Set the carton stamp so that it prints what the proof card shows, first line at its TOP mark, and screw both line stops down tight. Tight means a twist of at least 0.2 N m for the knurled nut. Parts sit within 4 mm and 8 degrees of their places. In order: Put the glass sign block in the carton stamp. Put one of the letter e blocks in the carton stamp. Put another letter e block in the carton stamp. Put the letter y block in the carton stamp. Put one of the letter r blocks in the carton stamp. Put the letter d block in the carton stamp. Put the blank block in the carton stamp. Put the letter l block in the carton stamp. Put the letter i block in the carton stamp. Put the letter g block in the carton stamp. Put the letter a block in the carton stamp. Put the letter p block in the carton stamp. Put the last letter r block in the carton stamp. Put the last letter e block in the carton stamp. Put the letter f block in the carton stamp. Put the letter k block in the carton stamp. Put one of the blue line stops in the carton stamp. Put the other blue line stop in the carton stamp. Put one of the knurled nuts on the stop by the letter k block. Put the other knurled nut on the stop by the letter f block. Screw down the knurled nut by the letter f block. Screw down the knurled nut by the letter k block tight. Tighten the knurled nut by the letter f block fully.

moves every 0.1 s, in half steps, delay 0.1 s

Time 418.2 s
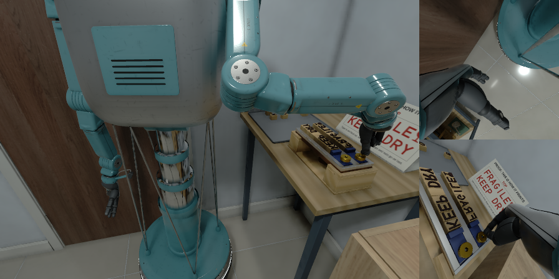C531 R605582376501600500580499560000t510551619i517554623m507544572e516528362 L392674401497557418525421444096t515512623i521394624m504394625e397555420

R500492498500470500500m500500502
R502498500500466502500t502487502
R500502500500464502500t501495500
R498502500500466500500
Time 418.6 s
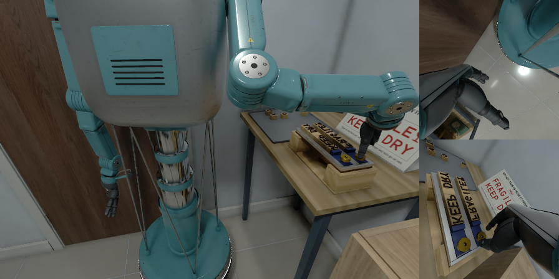C531 R605581376500600501566500575015t515526624i516569625m507543574e520526360 L391674401497557418525421444096t515512623i521394624m504394625e397555420

R498502500500472500500
R500502500500482500500
R502502500500492500500
hold
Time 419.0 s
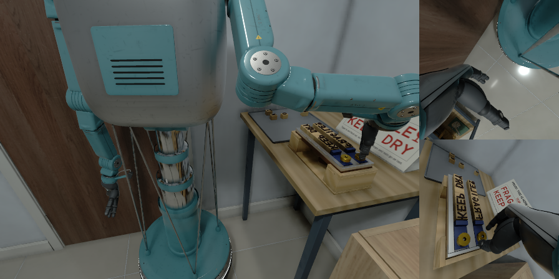C531 R605582376500600501551499586017t515525624i516569625m507543574e525524359 L391674402497557418525421444096t515512623i521394624m504394625e397555420

hold
R500502498
R500506498
R500510500
R500514500
